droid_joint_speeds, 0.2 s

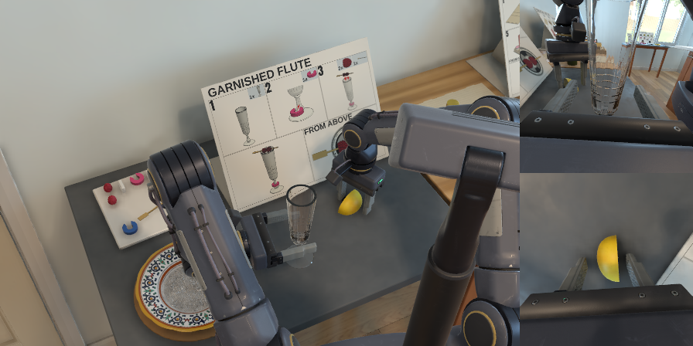R joints -9 48 11 86 -32 57 87, 517 -82 18, 0 1 -100, 76 65 0, 60. L joints 3 47 -20 118 79 88 12, 400 67 90, 12 -99 0, -99 -12 0, 87. Torso joints 455. Base. Camera -421 273 1150, 68 -10 -72, -17 -99 -2

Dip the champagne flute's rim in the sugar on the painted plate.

[-0.01, 0.00, 0.00, 0.00, 0.00, 0.00, 0.00, 0.48, 0.00, -0.01, 0.00, 0.00, 0.00, 0.00, 0.01, 0.23, 0.000, 0.000, 0.000, 0.00]
